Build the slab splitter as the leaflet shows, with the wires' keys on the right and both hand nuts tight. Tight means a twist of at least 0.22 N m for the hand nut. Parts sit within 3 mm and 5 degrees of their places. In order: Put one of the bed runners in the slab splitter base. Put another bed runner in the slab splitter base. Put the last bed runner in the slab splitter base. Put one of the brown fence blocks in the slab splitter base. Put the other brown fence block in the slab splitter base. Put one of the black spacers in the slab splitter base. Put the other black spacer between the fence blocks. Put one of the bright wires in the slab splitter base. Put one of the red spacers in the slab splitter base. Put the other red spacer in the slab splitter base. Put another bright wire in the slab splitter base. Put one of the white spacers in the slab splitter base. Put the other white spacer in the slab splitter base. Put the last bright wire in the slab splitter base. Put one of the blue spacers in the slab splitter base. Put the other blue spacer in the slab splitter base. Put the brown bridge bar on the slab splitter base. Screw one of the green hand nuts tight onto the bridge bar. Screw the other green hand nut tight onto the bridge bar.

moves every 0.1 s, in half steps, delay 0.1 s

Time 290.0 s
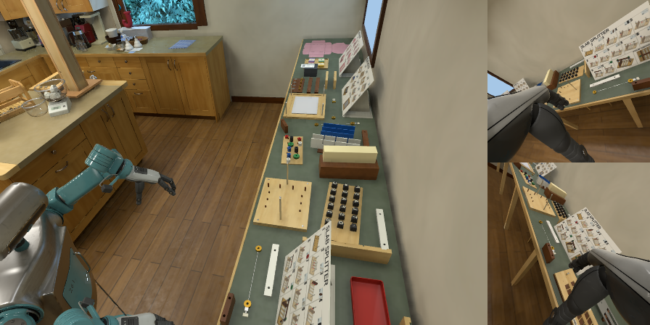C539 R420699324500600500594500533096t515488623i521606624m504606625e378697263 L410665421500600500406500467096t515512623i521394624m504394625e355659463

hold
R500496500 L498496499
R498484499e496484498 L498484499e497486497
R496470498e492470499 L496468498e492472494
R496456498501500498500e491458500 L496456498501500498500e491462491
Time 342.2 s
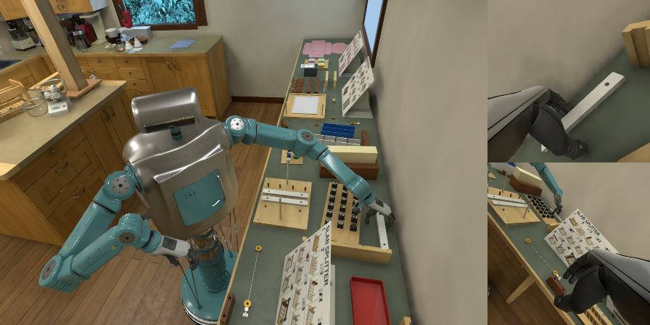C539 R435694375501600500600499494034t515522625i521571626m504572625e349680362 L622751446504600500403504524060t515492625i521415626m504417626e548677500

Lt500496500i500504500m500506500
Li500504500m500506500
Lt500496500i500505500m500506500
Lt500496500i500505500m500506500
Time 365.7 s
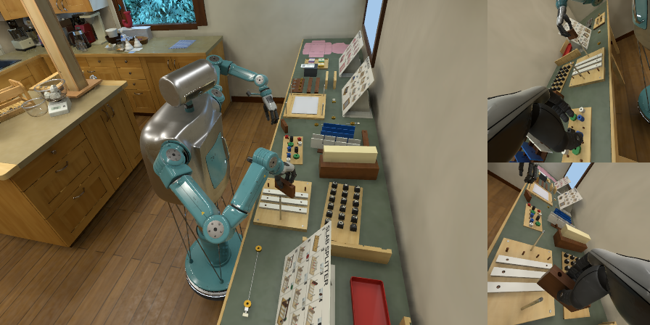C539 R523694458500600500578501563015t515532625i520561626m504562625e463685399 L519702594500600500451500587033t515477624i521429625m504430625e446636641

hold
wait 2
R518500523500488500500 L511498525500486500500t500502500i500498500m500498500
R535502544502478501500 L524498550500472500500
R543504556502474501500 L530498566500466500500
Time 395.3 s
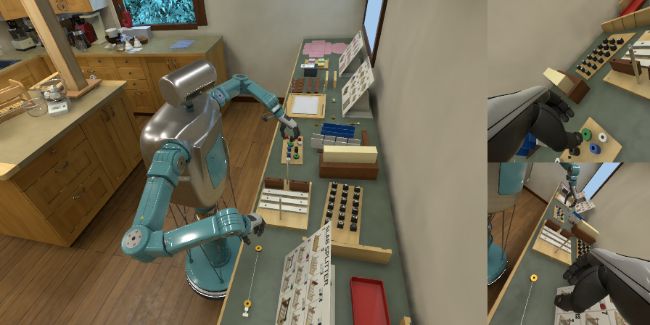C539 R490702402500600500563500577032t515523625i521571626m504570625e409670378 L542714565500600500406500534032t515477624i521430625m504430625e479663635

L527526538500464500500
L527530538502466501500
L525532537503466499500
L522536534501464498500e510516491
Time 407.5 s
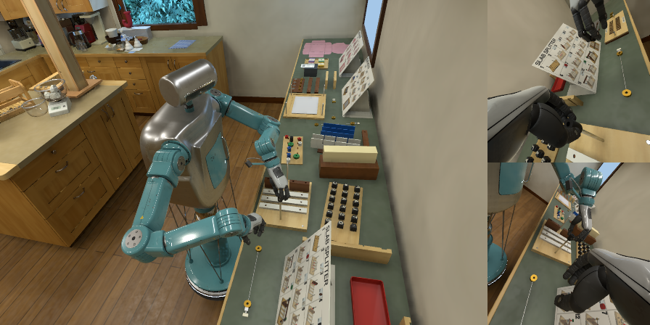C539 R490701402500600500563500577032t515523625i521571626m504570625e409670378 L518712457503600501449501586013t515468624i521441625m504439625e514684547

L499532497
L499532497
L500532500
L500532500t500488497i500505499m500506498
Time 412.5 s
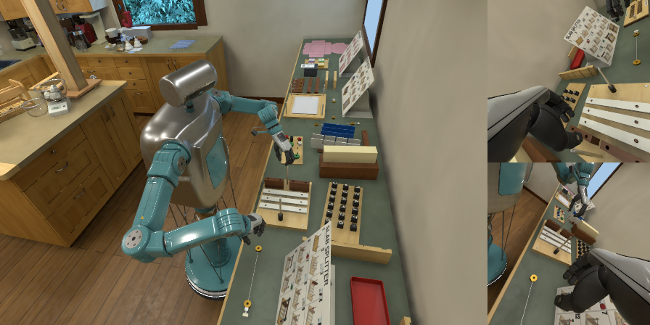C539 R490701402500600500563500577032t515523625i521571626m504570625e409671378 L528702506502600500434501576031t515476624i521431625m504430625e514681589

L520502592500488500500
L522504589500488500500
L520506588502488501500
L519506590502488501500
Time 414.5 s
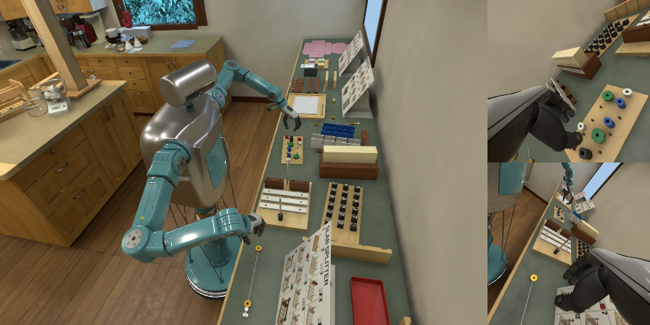C539 R490701402500600500563500577032t515523625i521571626m504570625e409671378 L549722601500600500410500543031t515476624i521431625m504430625e468645640

L512574547
L507578529501498498500
L502552514
L499518506
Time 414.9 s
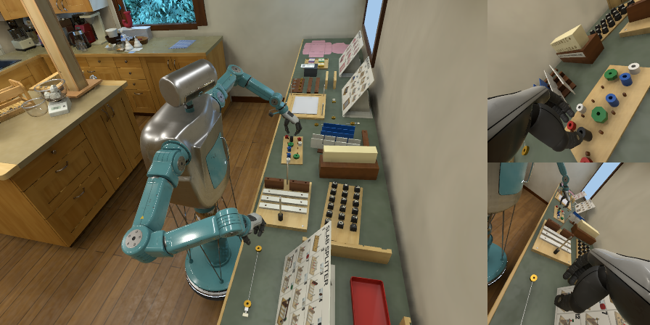C539 R490701402500600500563500577032t515523625i521571626m504570625e409671378 L551737610500600500409500541031t515476624i521431625m504430625e471652639

hold
hold
hold
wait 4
L500510500
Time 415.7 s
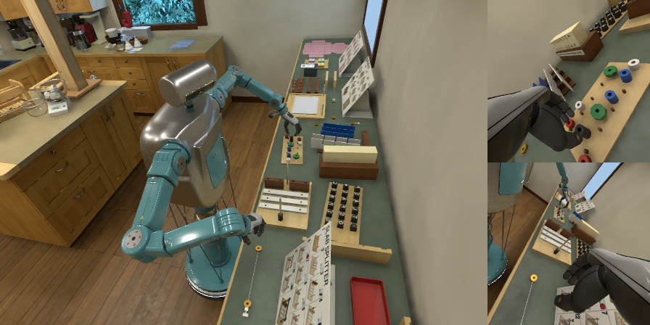C539 R490701402500600500563500577032t515523625i521571626m504570625e409670378 L551738610500600500409500541031t515476624i521431625m504430625e471652639

L500520500
L499526502499500502500
L499526502
L499526502
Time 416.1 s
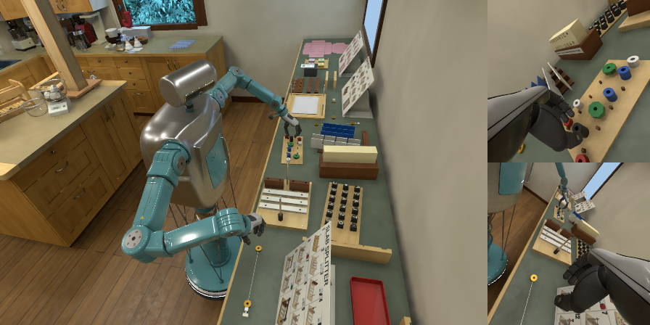C539 R490701402500600500563500577032t515523625i521571626m504570625e409670378 L551741610500600500409500541031t515476624i521431625m504430625e472655639

L497524501
L498516499
hold
L500500500
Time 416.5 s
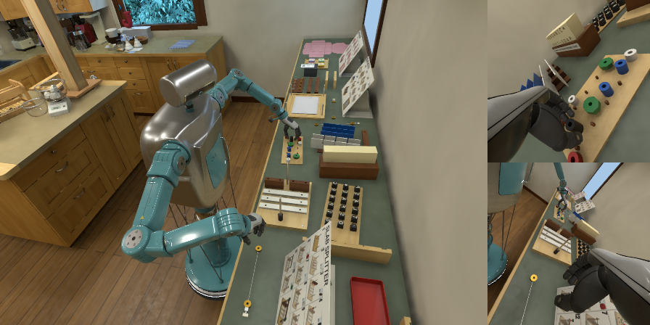C539 R490701402500600500563500577032t515523625i521571626m504570625e409670378 L551746610500600500409500541031t515476624i521431625m504430625e473657638

Lt500497500i500502500m500503500
Lt500495500i500504500m500505500
Lm500505500
Lt500496500i500504500m500506500
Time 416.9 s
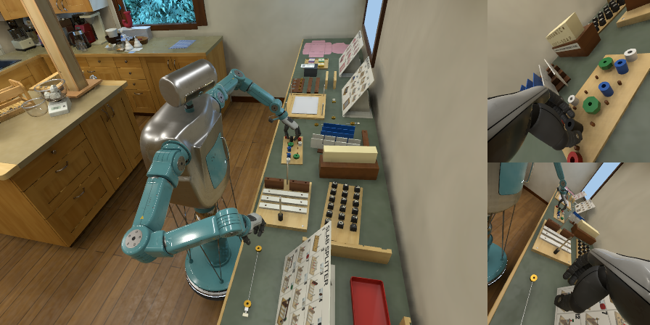C539 R490701402500600500563500577032t515523625i521571626m504570625e409670378 L551746610500600500409500541024t515473624i521433625m504434626e473657638

Lt500496500i500504500m500506500
Lt500496500i500504500m500506500
Lt500496500i500504500m500506500
Lt500501500i500504500m500500499
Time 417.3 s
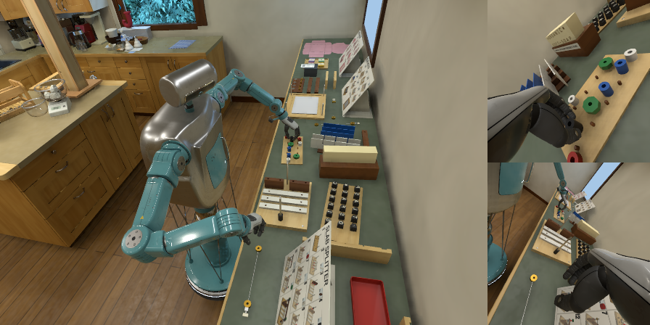C539 R490701402500600500563500577032t515523625i521571626m504570625e409670378 L551746610500600500409500541016t515470624i521438625m504439626e473657638

Li500505500
Lt500495499i500501500m501504499
Lt501487497i499504499m501506499
Li499503498
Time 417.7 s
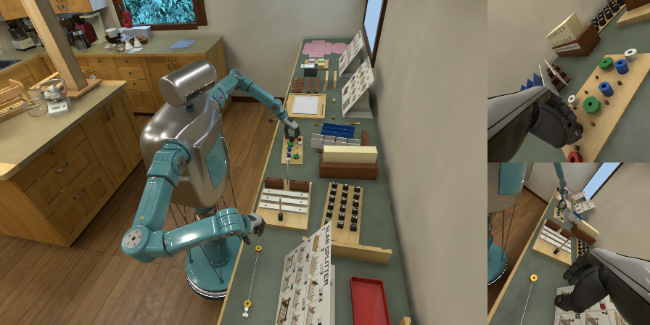C539 R490701402500600500563500577032t515523625i521571626m504570625e409670378 L551746611500600500409500541015t515471625i522440626m504440626e473657638

Lt501487497i499505498m500506498
Lt501487496m500507497
hold
hold
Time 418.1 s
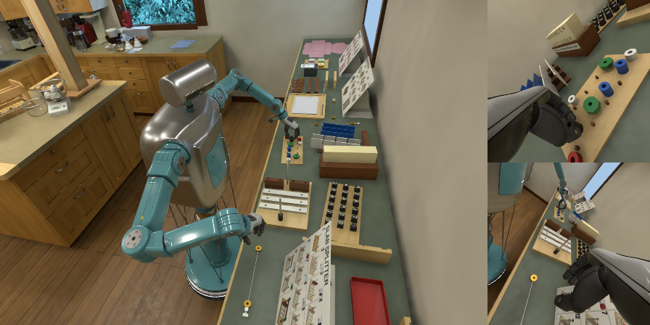C539 R490701402500600500563500577032t515523625i521571626m504570625e409670378 L551746611500600500409500541013t516468624i521440625m504440626e473657638

Li500506498
hold
L500496500
L500464496
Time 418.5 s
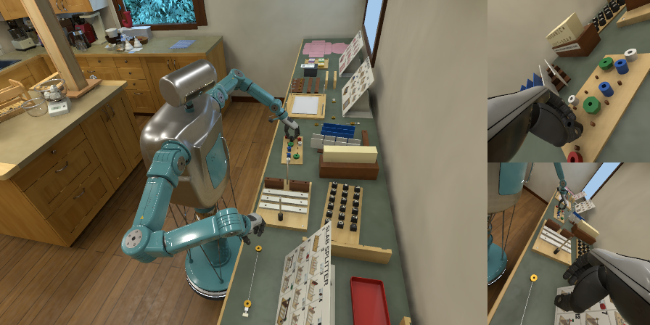C539 R490701402500600500563500577032t515523625i521571626m504570625e409670378 L551746611500600500409500541013t516468624i521440625m504440626e473657638

L500424489t499488497
L498406479
L495408467500502500500
L490414454500504500500t500486496m501508497
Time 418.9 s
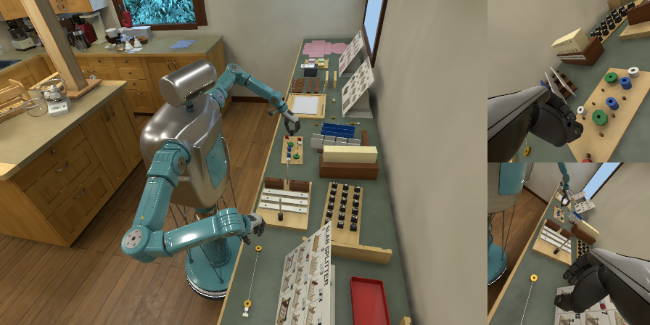C539 R490701402500600500563500577032t515523625i521571626m504570625e409670378 L551730607500600500409500541013t515469625i521440625m504440626e470650639

L486420443500506500500t500484495i500507497m501508496e480476504
L485428434500506500500t500483494i500508497m501509496
L486436428m500509496
L482448422499504502500
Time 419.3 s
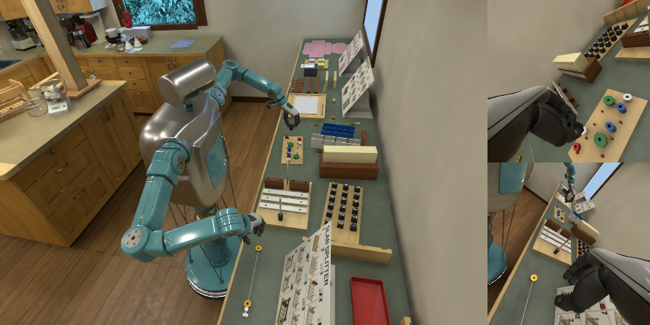C539 R490701402500600500563500577032t515523625i521571626m504570625e408670378 L548714595501600501411500545012t515468624i522441624m504440626e467644640

L482452418500506500500
L481460415500506500500
L483464411498506499500
L485468410
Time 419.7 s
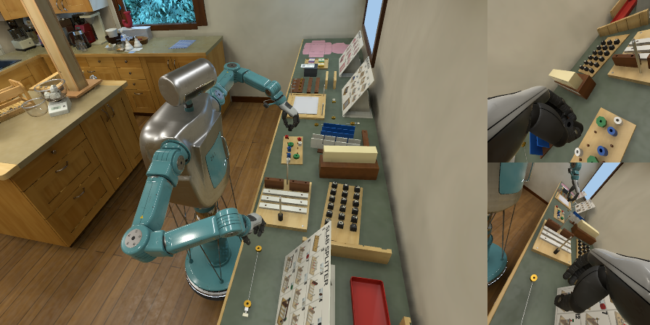C539 R490701402500600500563500577032t515523625i521571626m504570625e408670378 L544704577501600501412500548012t515468624i522441624m504441626e470647639

L486474408500504500500
L485480406500506500500
L483484405500506500500
L485488406500506500500
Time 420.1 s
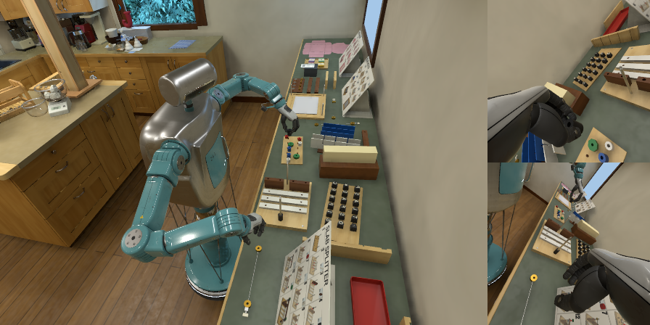C539 R490701402500600500563500577032t515523625i521571626m504570625e408670378 L541699558501600500414501551012t515468624i522441624m504441626e482660634

L486494404500506500500
L489498403t500486496i499505499
L486504404501504498500t500488496i499504499
L484510403499506497500t500486496i499505498
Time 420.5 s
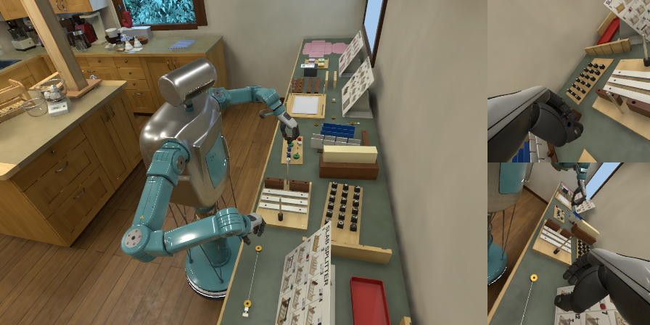C539 R490701402500600500563500577032t515523625i521571626m504570625e408670378 L538698537501600501416501554012t516468624i522441625m504441626e498673619

L484516403t500485495i499507497
L482524407500502500500t500486496i499506498m501509496
L480526412t499488496i500504499
L486518443t499489497m501508496
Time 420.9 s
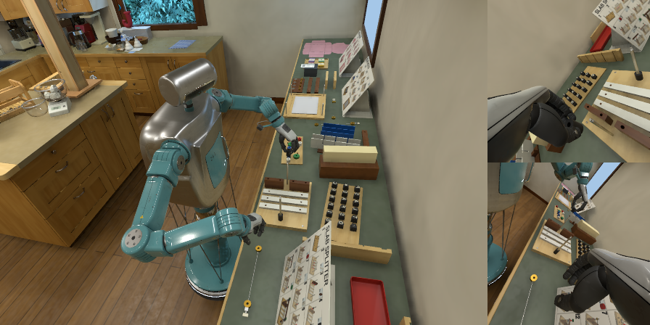C539 R490701402500600500563500577032t515523625i521571626m504570625e408670378 L534702517502600501417501556012t515468624i521441625m504441626e509681601

L495506478
hold
hold
hold
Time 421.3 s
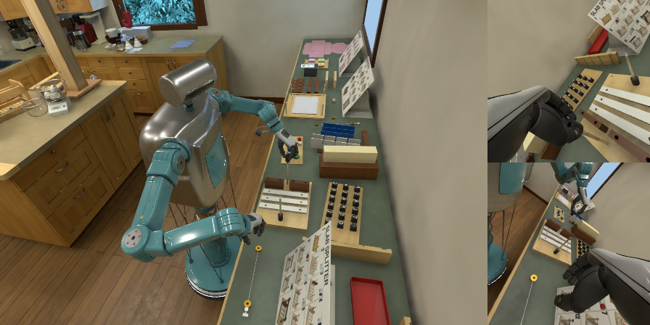C539 R490701402500600500563500577032t515523625i521571626m504570625e408670378 L533703512502600501417501556013t515469624i521441625m504441626e511683593

Li499503499
hold
hold
hold
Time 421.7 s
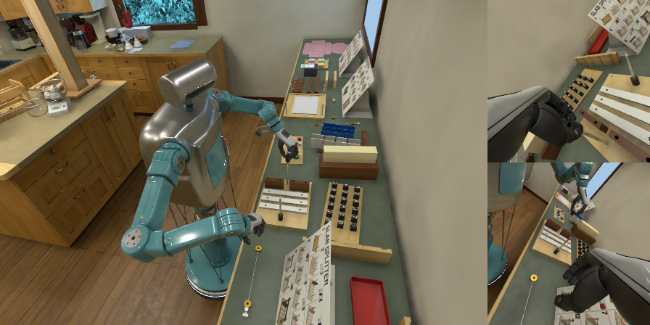C539 R490701402500600500563500577032t515523625i521571626m504570625e408670378 L533703512502600501417501556013t515469624i521441625m504441626e511683593

L499504502
L499508502
L499508502502500501500
L499506502
hold
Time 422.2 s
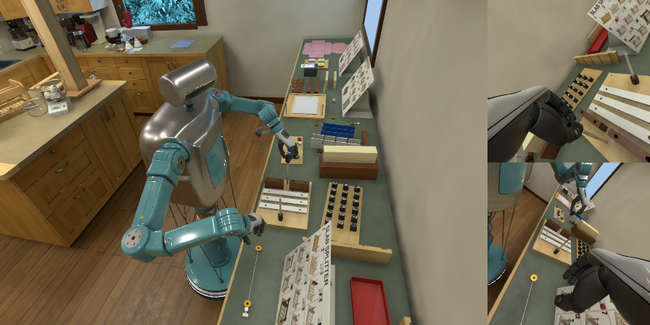C539 R490701402500600500563500577032t515523625i521571626m504570625e408670378 L533704513502600501417501556013t515469624i521441625m504441626e511684594

L500502500
hold
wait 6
L500504500
L500508500
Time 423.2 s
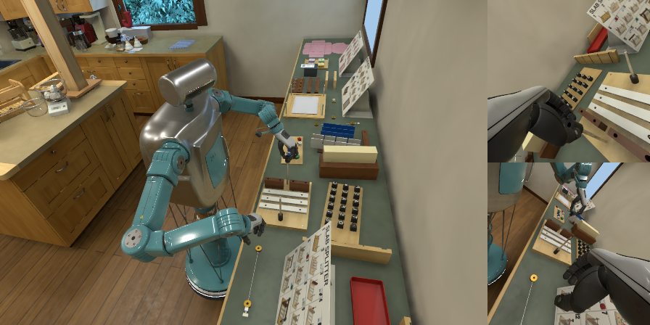C539 R490701402500600500563500577032t515523625i521571626m504570625e408670378 L533705513502600501417501556013t515469624i521441625m504441626e511684594

L500510500
L500510500
L500510500
L500510500
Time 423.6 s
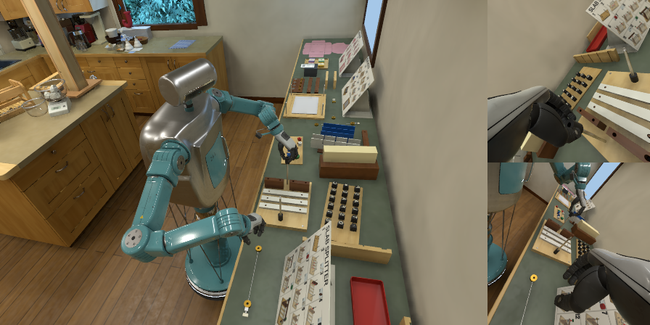C539 R490701402500600500563500577032t515523625i521571626m504570625e408670378 L533707513501600501417500556013t515469624i521441625m504441626e510685594

hold
hold
hold
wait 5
L499520502e499504506
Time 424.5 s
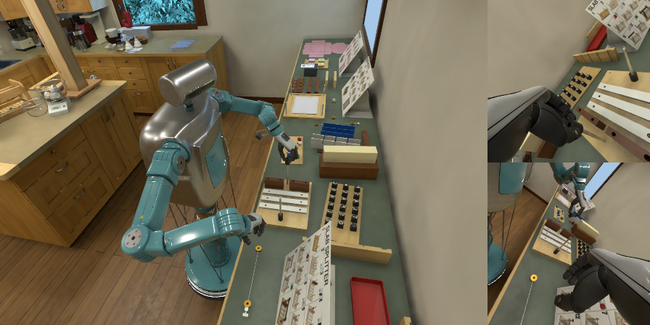C539 R490701402500600500563500577032t515523625i521571626m504570625e408670378 L533708513502600501417501556013t515469624i521441625m504441626e510685594

L499538502e492512512
L500548500
L500548500
L500548500
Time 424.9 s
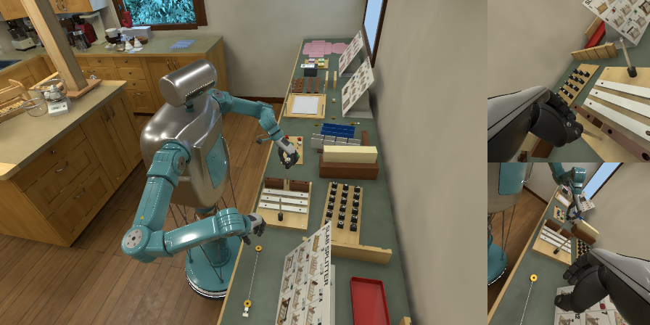C539 R490701402500600500563500577032t515523625i521571626m504570625e409670378 L533716513501600501417500556013t515469624i521441625m504441626e508688596

L500546500
L499548502
L499544502
L499526502t498488496i500504499m500509496
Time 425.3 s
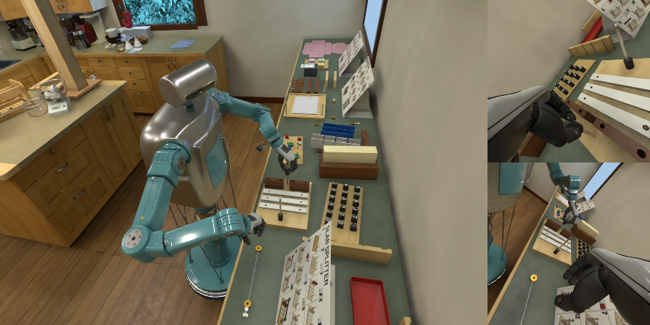C539 R490701401500600500563500577032t515523625i521571626m504570625e409670378 L533726513501600501417500556013t515469624i521440625m504441626e505692597

L499510502t498486496i500505499
Lt499484495i500506498m500510495
Li500507498
Lt499488496i500505498m501508496
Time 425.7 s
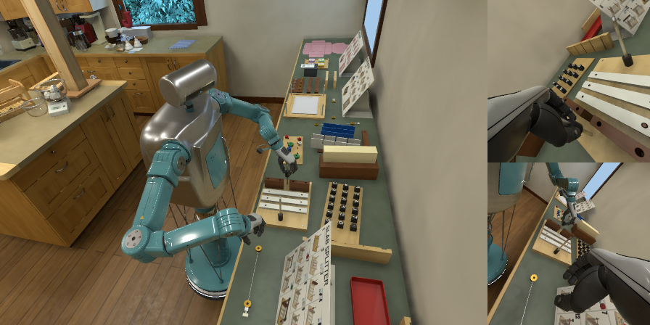C539 R490701401500600500563500577032t515523625i521571626m504570625e408670378 L533728513502600501417501556012t515468624i521441625m503441625e504693598

Lt500496499i500501500m501503499
Lt500501500i500499500m500499500
Lt500501500i500498500m500499500
Lt500502500i500498500m500498500
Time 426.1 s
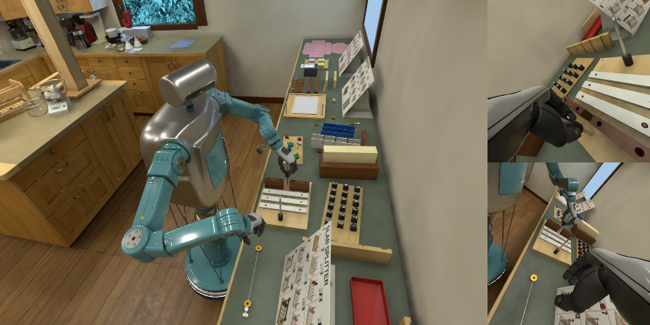C539 R490701401500600500563500577032t515523625i521571626m504570625e409670378 L533728513502600501417501556015t516469624i522439625m503439626e504693598

Lt499503500i499498500m500498500
Lt499506500i499494500m500493500
Lt500506500i500493500m500492500
Lt500504500i500494500m501494500
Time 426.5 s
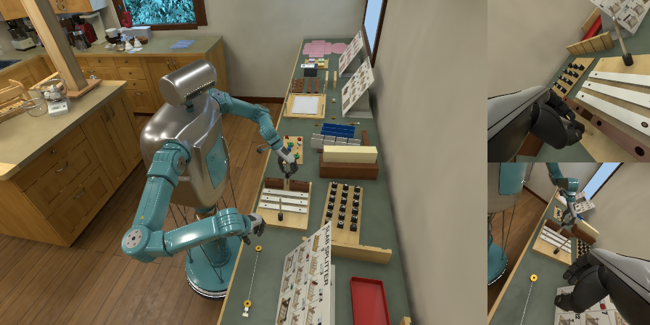C539 R490701402500600500563500577032t515523625i521571626m504570625e409670378 L533728513501600501417500556024t515474624i521435625m503434626e504693598

hold
hold
hold
L500496500
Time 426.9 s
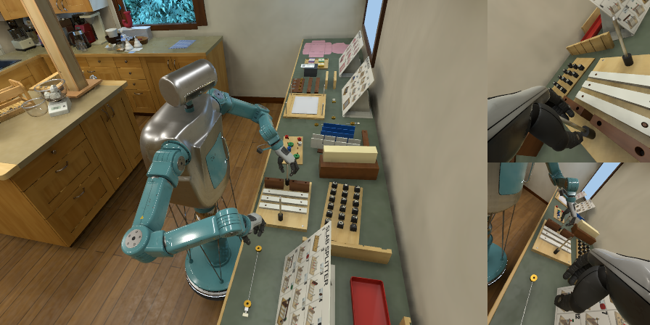C539 R490701402500600500563500577032t515523625i521571626m504570625e409670378 L533728513502600501417500556031t515476624i521430625m504430626e504693598

L502472501
L502448501
L501436498
L501434498
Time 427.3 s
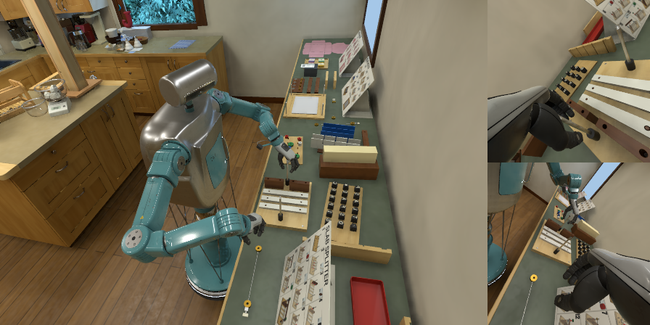C539 R490701402500600500563500577032t515523625i521571626m504570625e409670378 L533721513502600501417501556031t515476624i521430625m504430626e505691598

L503432499e525466489
L503438499
L503460499
L500486500
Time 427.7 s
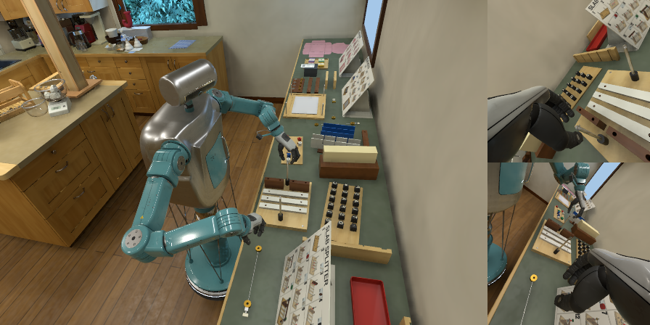C539 R490701402500600500563500577032t515523625i521571626m504570625e408670378 L534708513502600501417501556031t515476624i521430625m504430626e510685595

hold
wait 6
B500499500
B499491500
B496477499
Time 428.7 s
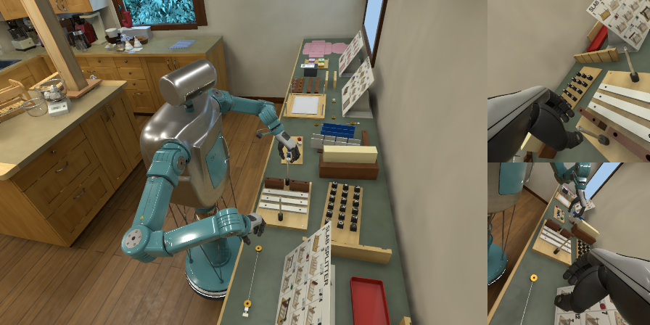C539 R490701401500600500563500577032t515523625i521571626m504570625e408670378 L533707513502600501417501556031t515476624i521430625m504430626e511684595

B493463499
B492455499
B492454500
B494461500
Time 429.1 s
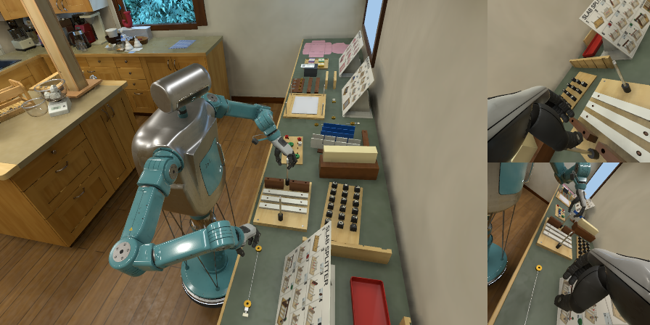C539 R484701388500600500564500577032t515523625i521571626m504570625e402670364 L527707499502600501417501556031t515476624i521430625m504430626e505684581

B496475500
hold
L502502505500500500500
hold
